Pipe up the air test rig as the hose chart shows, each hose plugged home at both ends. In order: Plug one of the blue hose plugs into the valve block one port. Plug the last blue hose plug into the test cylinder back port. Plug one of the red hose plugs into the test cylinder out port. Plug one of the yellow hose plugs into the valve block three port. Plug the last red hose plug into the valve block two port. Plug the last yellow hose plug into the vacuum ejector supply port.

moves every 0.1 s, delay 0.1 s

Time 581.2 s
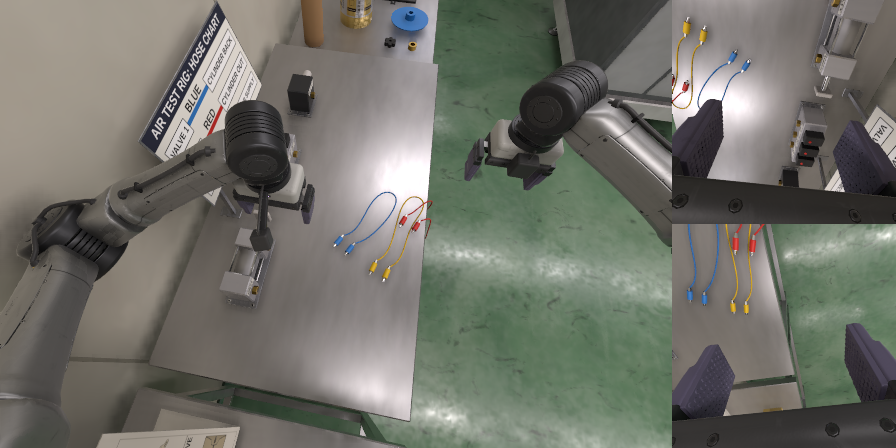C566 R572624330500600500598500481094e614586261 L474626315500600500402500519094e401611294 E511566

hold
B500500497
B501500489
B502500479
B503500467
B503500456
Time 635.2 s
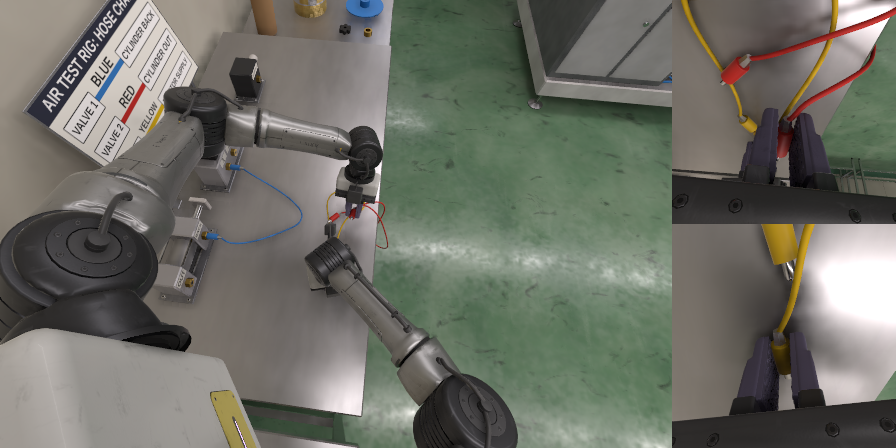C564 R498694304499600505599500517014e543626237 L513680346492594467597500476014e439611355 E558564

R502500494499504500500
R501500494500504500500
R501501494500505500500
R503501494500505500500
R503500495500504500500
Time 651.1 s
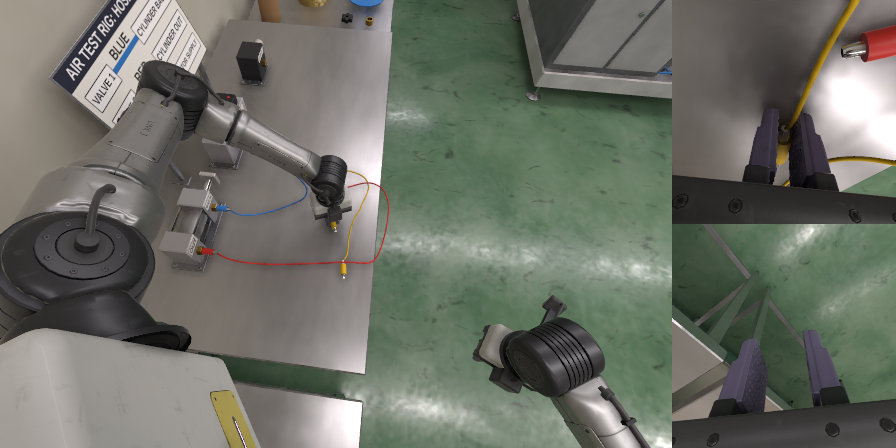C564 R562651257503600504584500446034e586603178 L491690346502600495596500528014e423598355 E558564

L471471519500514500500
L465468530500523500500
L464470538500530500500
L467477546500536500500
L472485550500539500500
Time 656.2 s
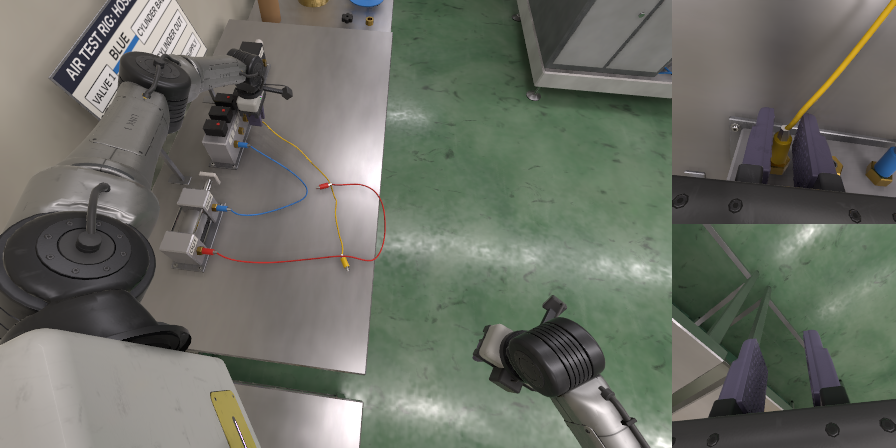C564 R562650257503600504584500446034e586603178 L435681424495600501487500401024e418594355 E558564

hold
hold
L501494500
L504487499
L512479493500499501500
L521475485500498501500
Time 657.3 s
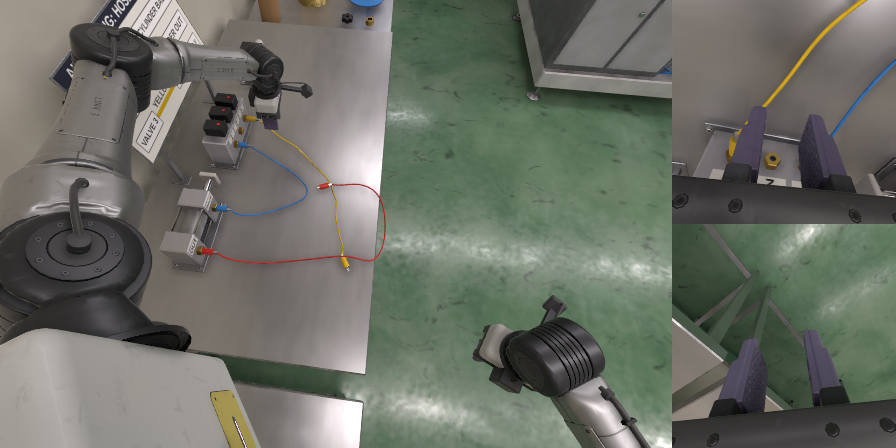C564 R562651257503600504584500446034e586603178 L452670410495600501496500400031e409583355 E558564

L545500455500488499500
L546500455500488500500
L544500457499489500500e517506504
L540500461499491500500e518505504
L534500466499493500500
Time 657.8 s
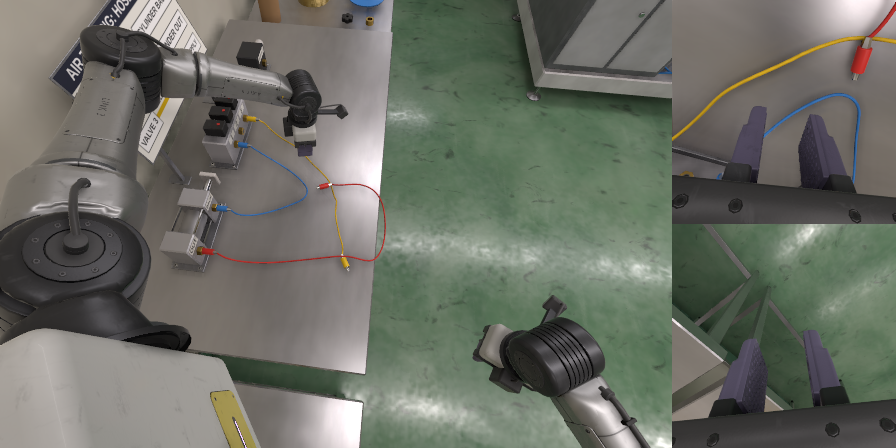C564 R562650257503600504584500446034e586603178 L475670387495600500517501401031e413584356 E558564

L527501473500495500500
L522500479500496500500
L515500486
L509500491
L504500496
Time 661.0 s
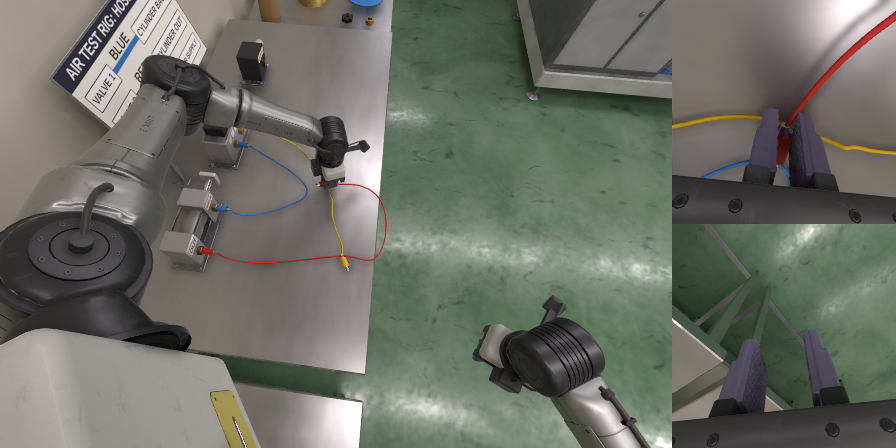C564 R562650257503600504584500446034e586603178 L489687373495600499530500405013e425595356 E558564

L497470515500506500500
L497478515500505500500
L498488511
L500495505500501500500
hold
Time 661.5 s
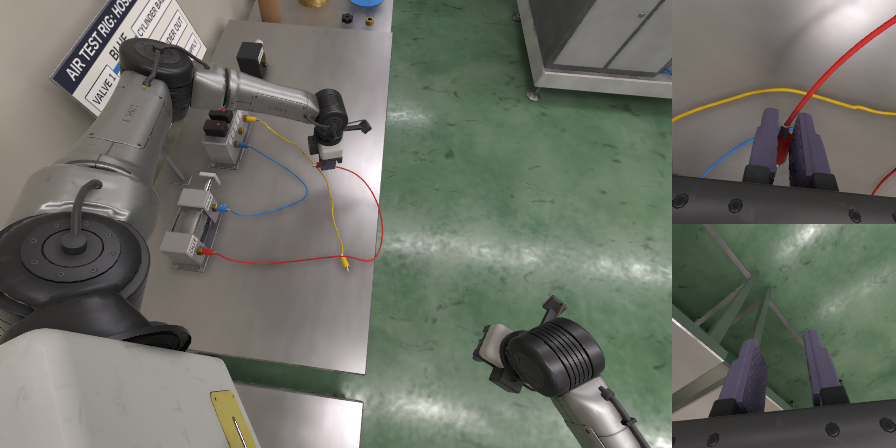C564 R562651257503600504584500446034e586603178 L488674379495600499523500403013e422590357 E558564

L500500500
hold
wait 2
L499499507500501500500
L498498515500502500500
L496496529500503500500
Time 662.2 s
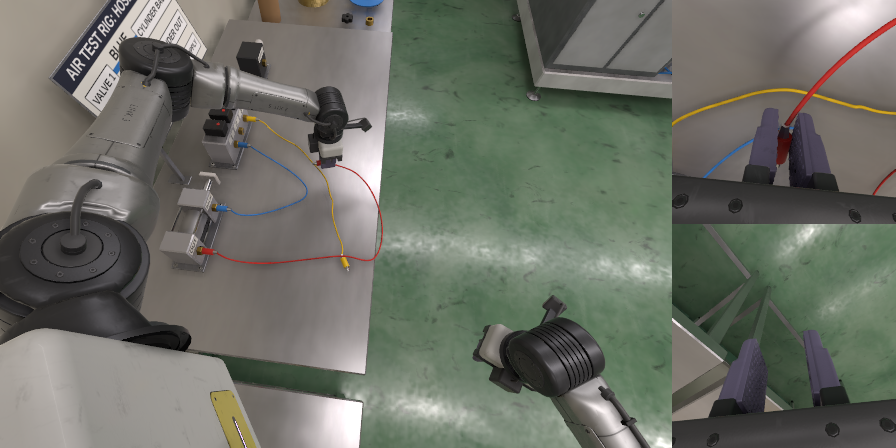C564 R562651257503600504584500446034e586603178 L488674380495600499522500402013e422589357 E558564

L493495541500505500500e509498502
L484495551500508500500e509498502
L474495554501510500500e505499501
L458498545501511500500e491497499
L446501532501512500500
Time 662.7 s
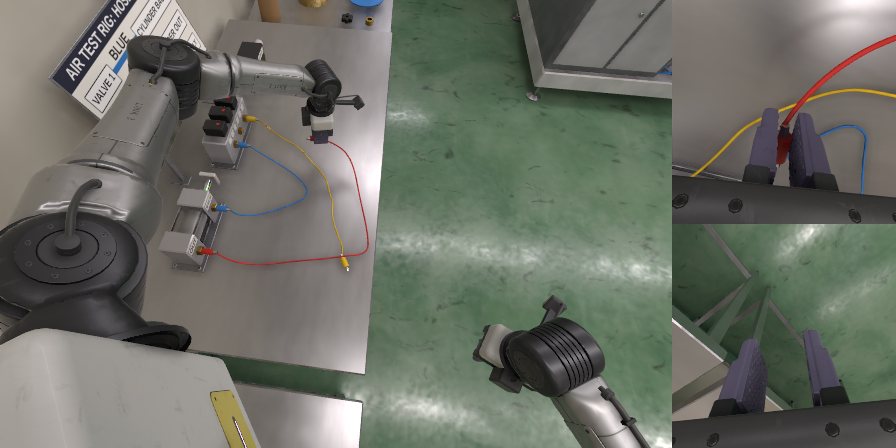C564 R562650257503600504584500446034e586603178 L482671401495600499511500401013e425589358 E558564

L438505519500512500500
L439508511500511500500
L446512506500508500500
L455515504500506500500
L465516504500504500500
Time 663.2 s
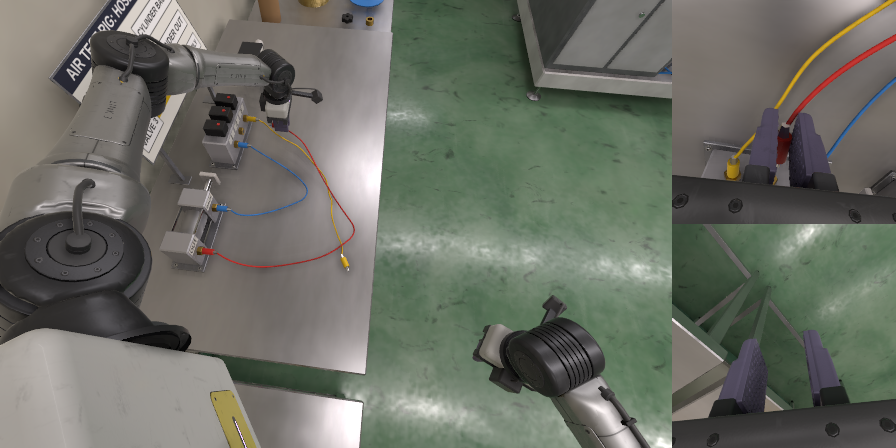C564 R562651257503600504584500446034e586603178 L453674411495600500492500400013e412586356 E558564

L474515503500503501500
L483511502
L491507501
L496504501
hold
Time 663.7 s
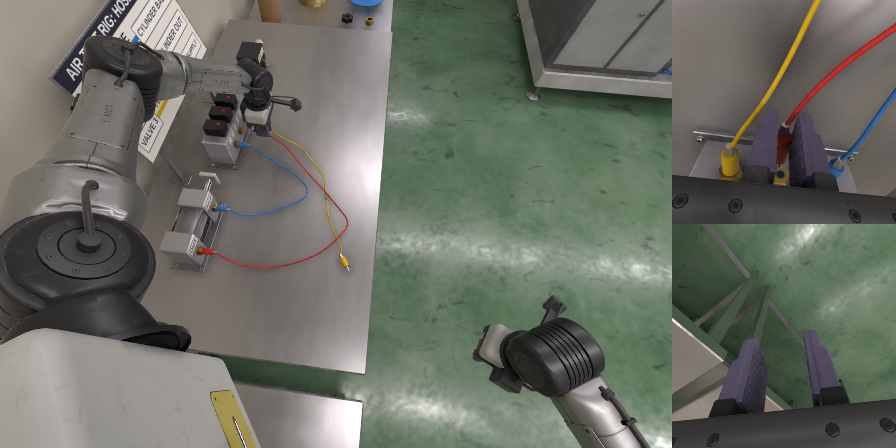C564 R562651257503600504584500446034e586603178 L441681413494600501487500401013e410588355 E558564

L500500500
hold
hold
L494500497500500497500
L489500495500500495500
L486499496
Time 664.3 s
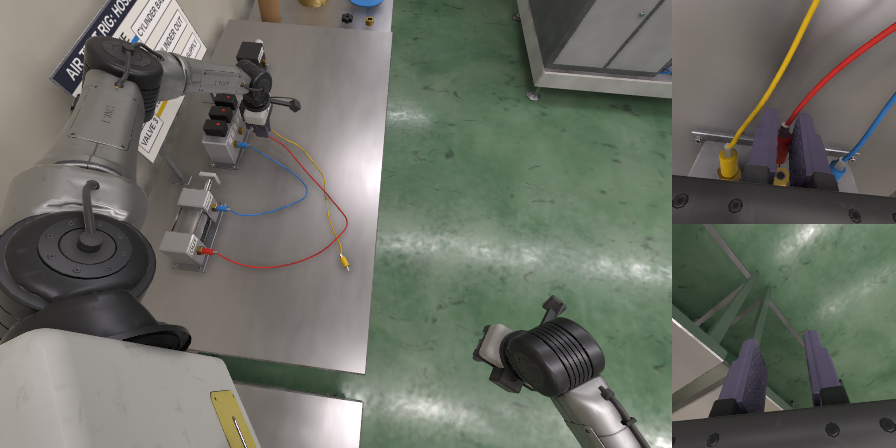C564 R562650257503600504584500446034e586603178 L440681412496600501487500401013e409587354 E558564

L490499499
L492498501
L491497501
L488497501
L484497502
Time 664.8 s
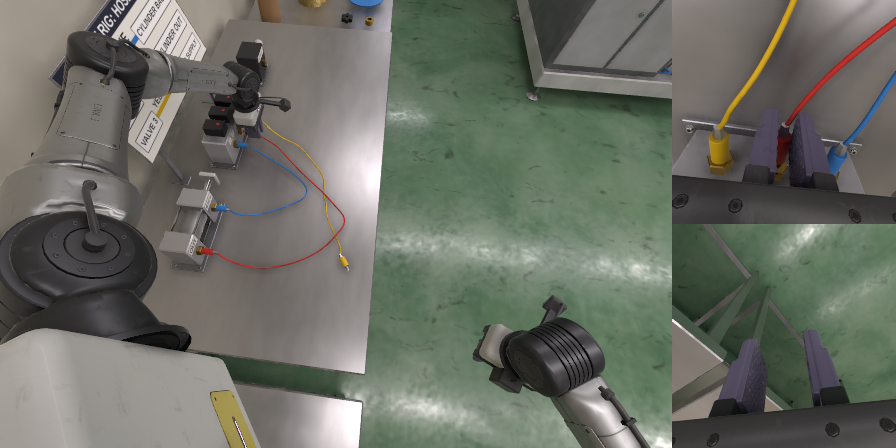C564 R562650257503600504584500446034e586603178 L435681411500600501487500401013e405585353 E558564

L479496502
L478496502
L478496502
hold
L488496501
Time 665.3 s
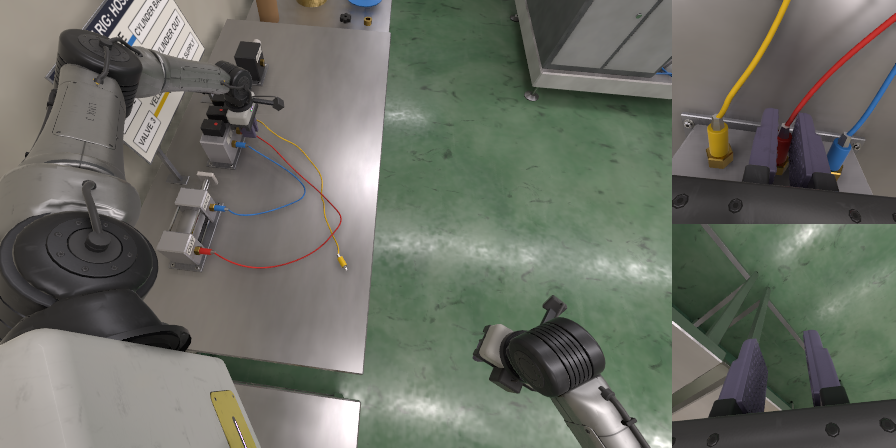C564 R563650257503600504584499446034e586603178 L432681412501600501487501401013e403584353 E558564

L494497501
L499497501
L503498500
L503498500
hold
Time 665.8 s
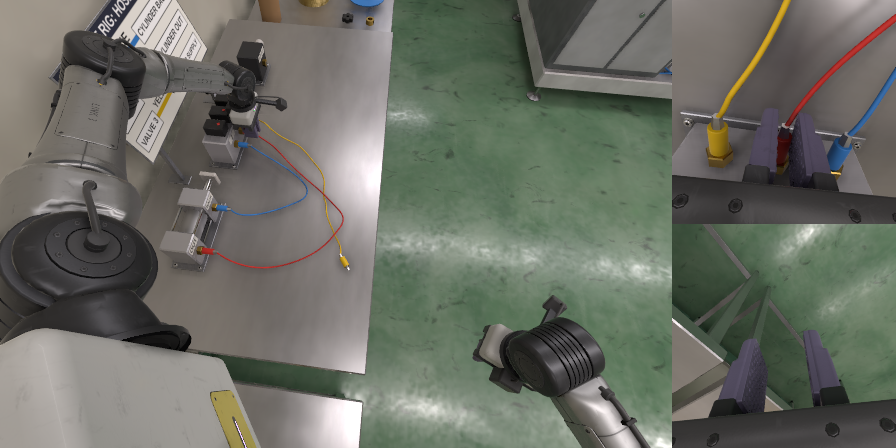C564 R562650257503600504584500446034e586603178 L433681412500600501487501401014e404585353 E558564

hold
L501499500500500500517
L499500500
L499500500
hold
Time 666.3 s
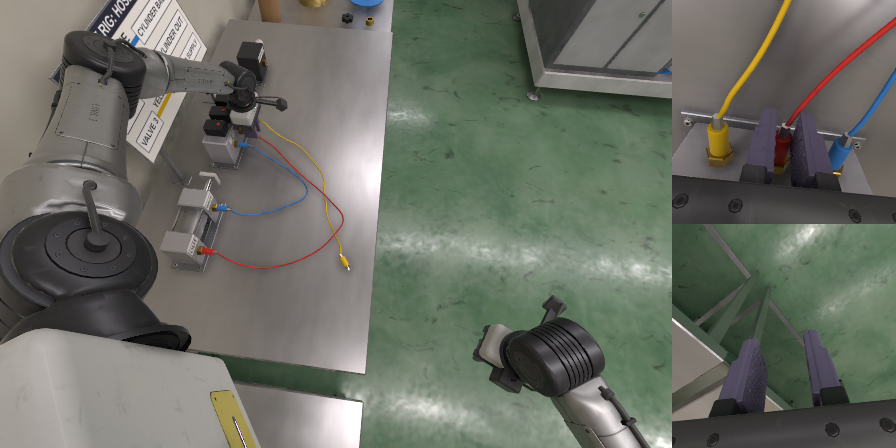C564 R562651257503600504584500446034e586603178 L433681412499600501487501401021e404585353 E558564

hold
hold
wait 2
L501493500500500503500
L504486498500499504500
L512478490500496503500
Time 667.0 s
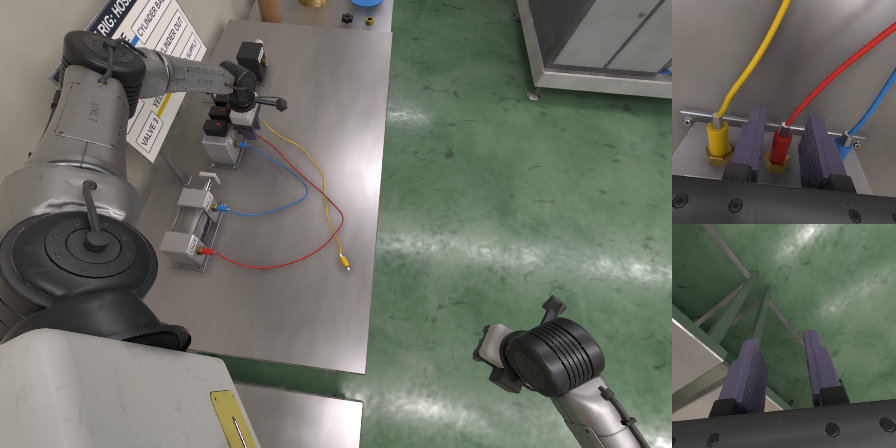C564 R562651257503600504584500446034e586603178 L433680412498600501487500401030e404585353 E558564

L521475478500492501500
L529480463500484501500
L534489453500477500500
L537497448499471500500
L536499448499468500500
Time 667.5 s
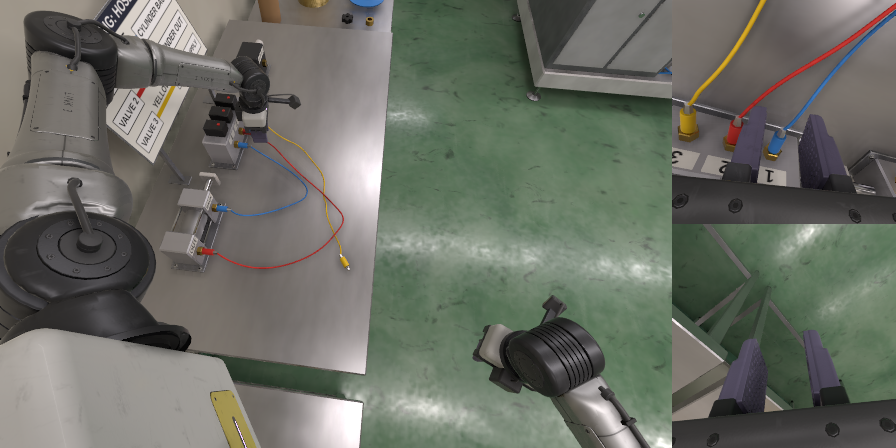C564 R562651257503600504584500446034e586603178 L444670398495600500508501400030e398577352 E558564

L535500448500466500500
L534500449500464500500
L534501450499463500500
L533501451499462500500
L533501451500462500500e515509505
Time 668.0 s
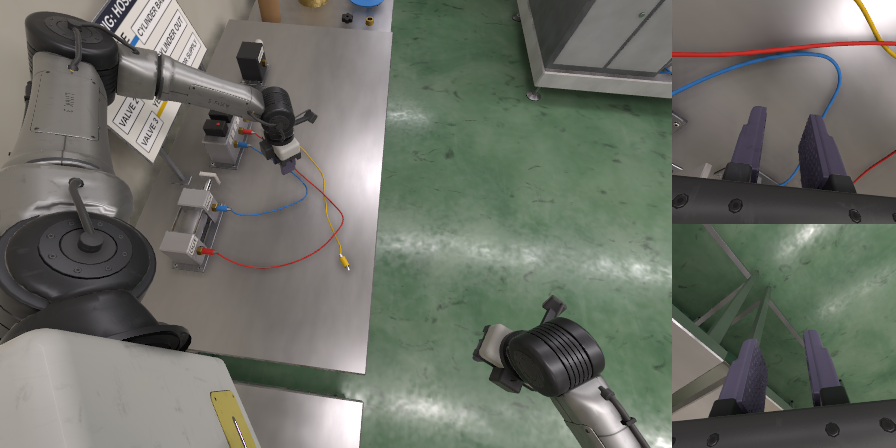C564 R562651257503600504584500446034e586603178 L462670372495600497563501422030e400578352 E558564

L533500451500462500500
L534500452500463499500
L534501451500464500500
L534501450500465500500
L535500450500467500500
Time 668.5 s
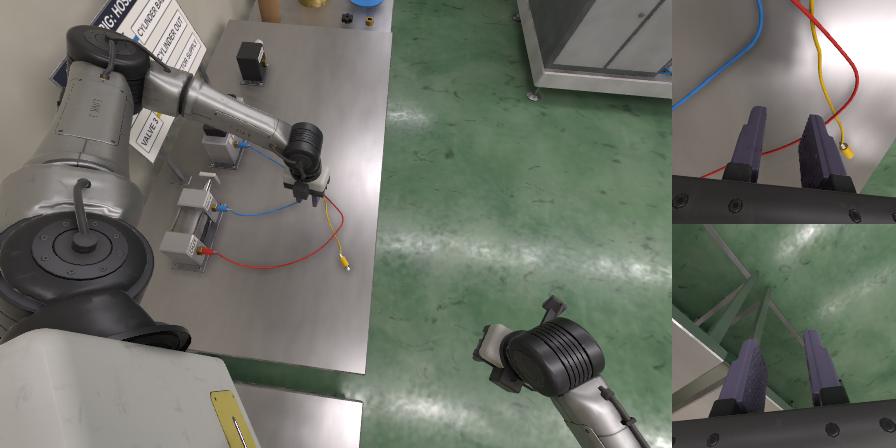C564 R562651257503600504584500446034e586603178 L479670347499600495597500477030e408585355 E558564

L532500453500472500500
L529500457499477500500
L524500465499483499500
L519500473500488500500
L512500481500492500500
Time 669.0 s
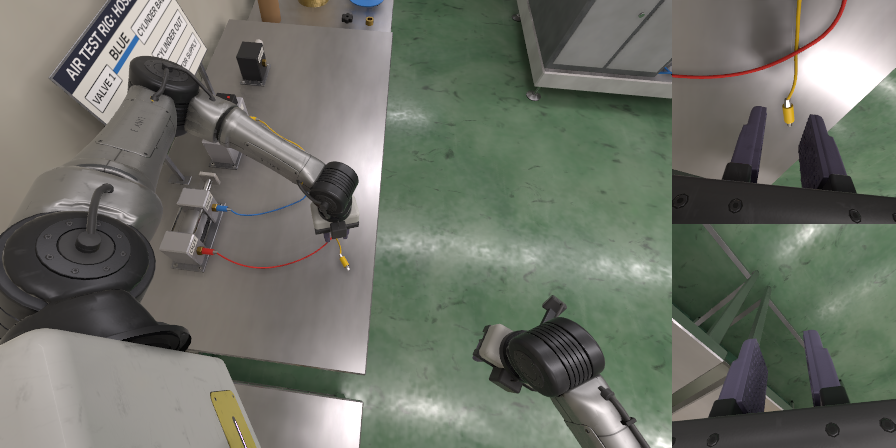C564 R562651257503600504584500446034e586603178 L495670324501600495597500523030e422597355 E558564

L508500488500495500500e511504500
L503500495
hold
hold
hold
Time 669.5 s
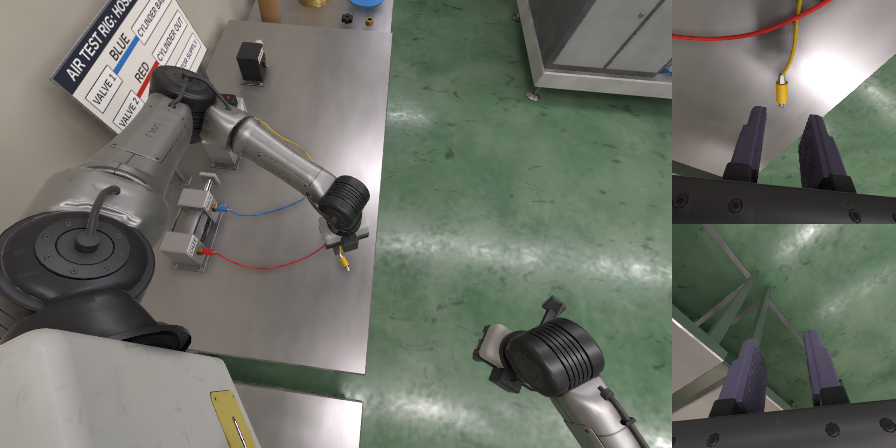C564 R562651257503600504584500446034e586603178 L499670318501600495595500530030e427600355 E558564

L500507500500498500500
L499516500500496500500
L498529500500490500500
L497538500500486500500
L498539499500488500500
L499532499500493500488
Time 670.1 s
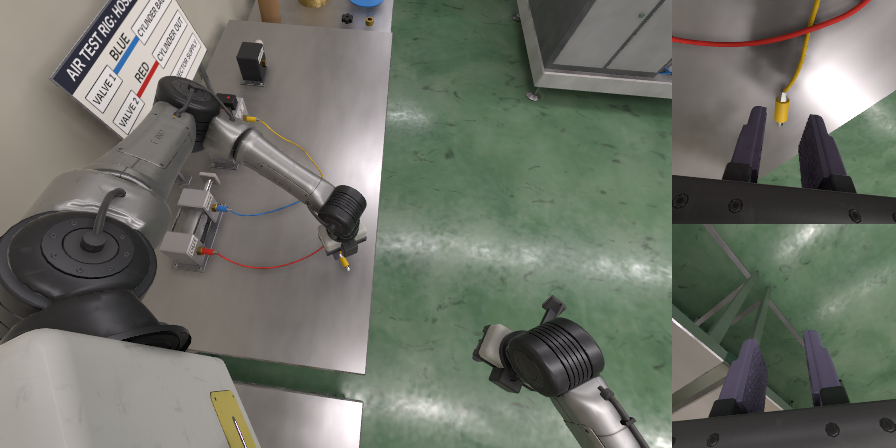C564 R562651257503600504584500446034e586603178 L498681319502600495591500542030e428605353 E558564

L500522500
L500513501
L500506500
L500502500
hold
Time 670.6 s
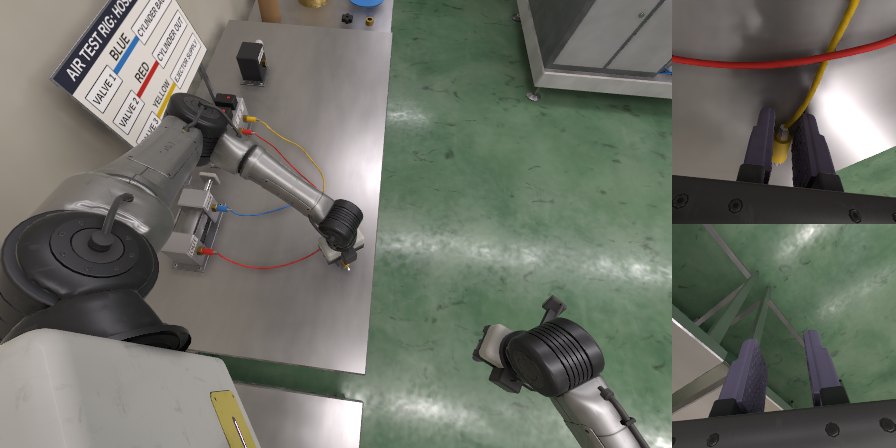C564 R562651257503600504584500446034e586603178 L498692318502600495588500548018e429610350 E558564

L500500500500500500481
hold
hold
hold
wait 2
L502494501
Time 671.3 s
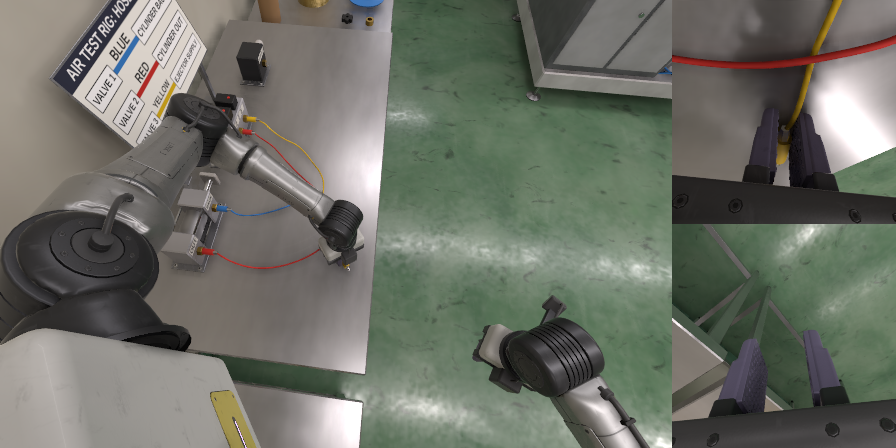C564 R562651257503600504584500446034e586603178 L498692318502600495588500548014e429610350 E558564

L505487504
L514482514e507490506
L524482524e513490506
L535487534e521494504
L540494541500501500500e526498502
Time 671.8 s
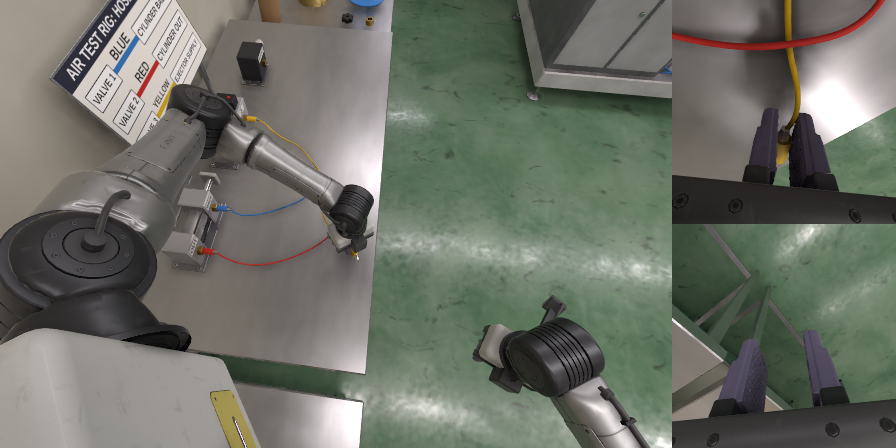C564 R562651257503600504584500446034e586603178 L505685325502600495588500548014e432607352 E558564

L538497547500507500500
L532497551500514499500
L522495554501523499500
L514494555501531499500
L506493553501536500500
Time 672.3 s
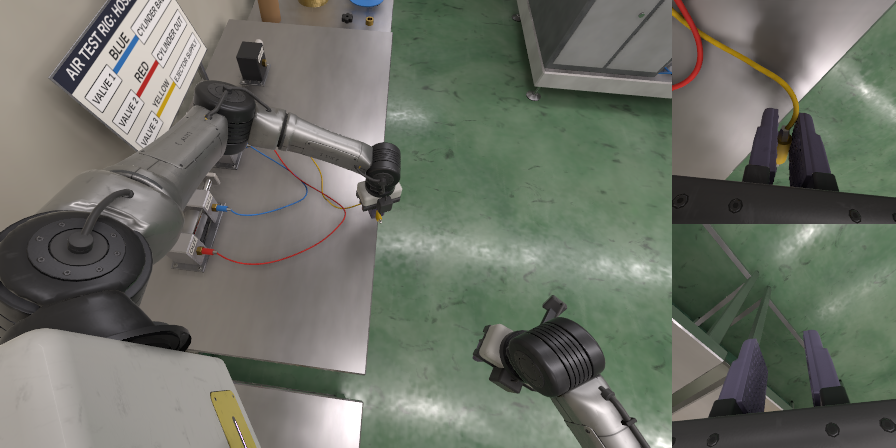C564 R562650257503600504584500446034e586603178 L521683350501600495597500525014e444605353 E558564

L499493552500539500500
L490492549500540500500
L481490546500540500500
L470488542501539500500
L463487537501538500500
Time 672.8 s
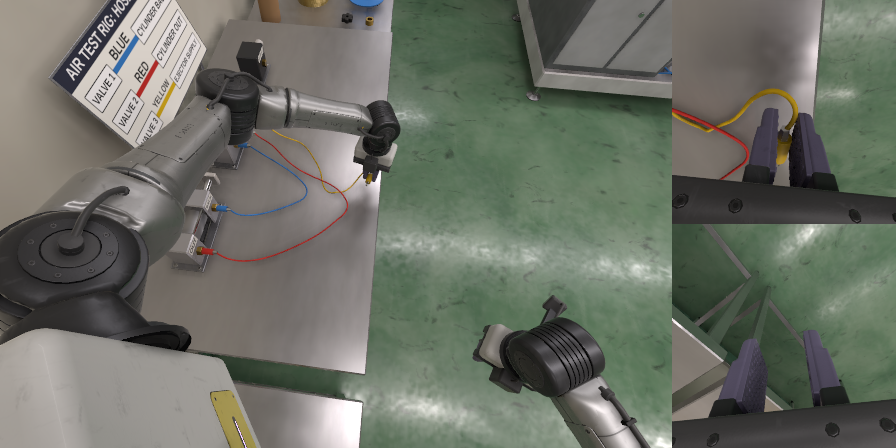C564 R562650257503600504584500446034e586603178 L516678376497600495591500458014e447601354 E558564

L461488531500532500500
L464489526500526500500
L473492519500517500500
L483495512500509500500
L493498505500504500500
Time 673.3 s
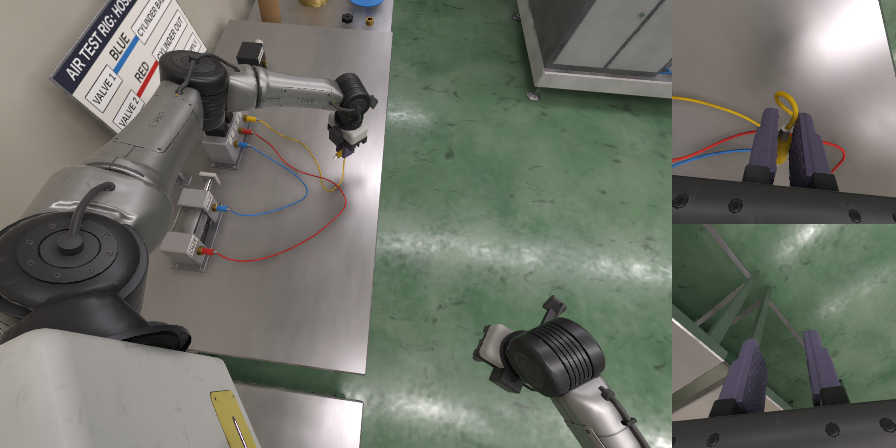C564 R562650257503600504584500446034e586603178 L500673389496600497563500422014e435594357 E558564

hold
L500500500
hold
B501501500
B505505500
B512514500
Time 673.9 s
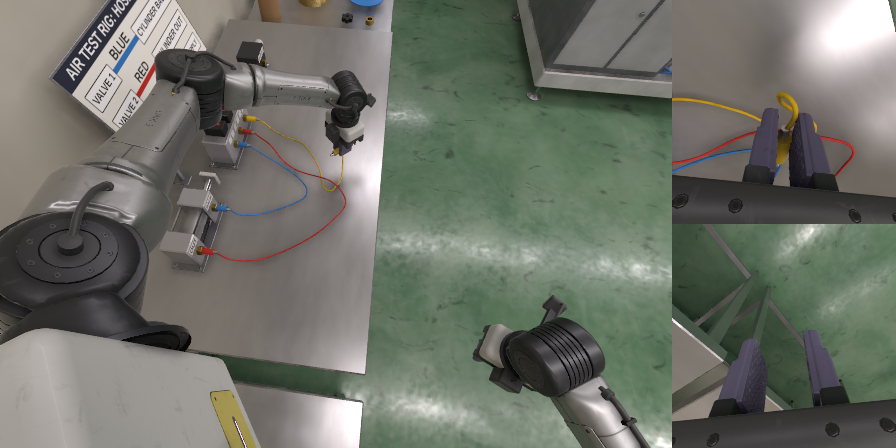C564 R562651257503600504584500446034e586603178 L498673390496600497561500421014e434594357 E558564

B520525500
B528534500
B534542500
B539548500
B542551500
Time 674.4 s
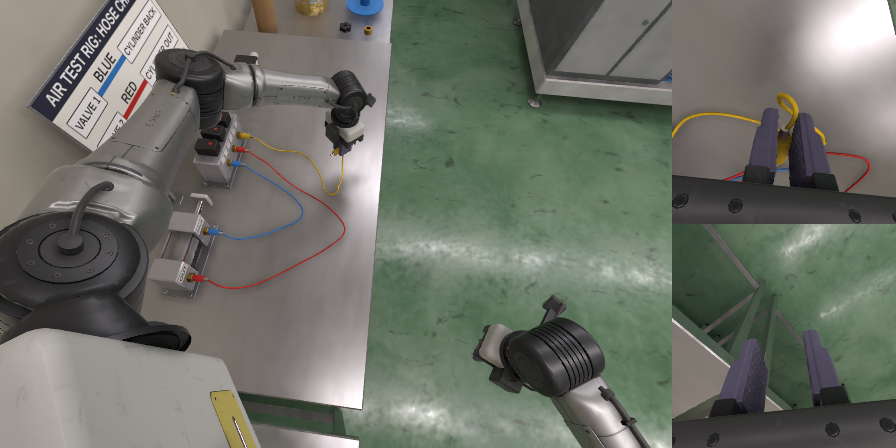C564 R568651261503600504584500446034e591604179 L505674394496600497561500421014e439594359 E558564

B543552500
B541550500
B539547500
B534542501
B528534500
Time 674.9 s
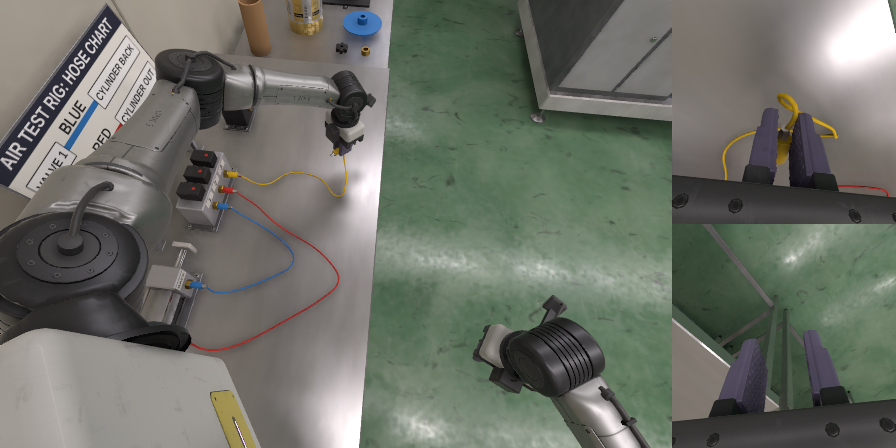C564 R568653262503600504585500447034e592606179 L504675394496600497561500421014e439597358 E558564

B520524500
B512514500
hold
hold
hold
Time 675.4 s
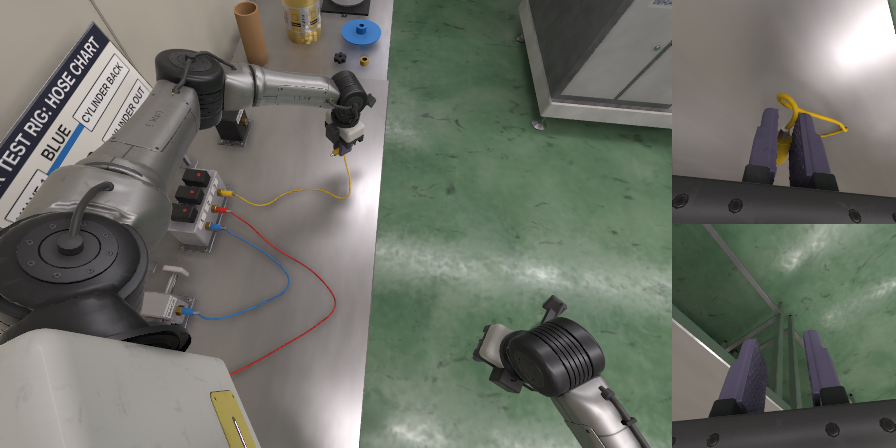C564 R568650260503600504584500446034e591603180 L504672393496600497561500421014e439593360 E558564

hold
hold
hold
hold
L495500503
L488500508500501500500
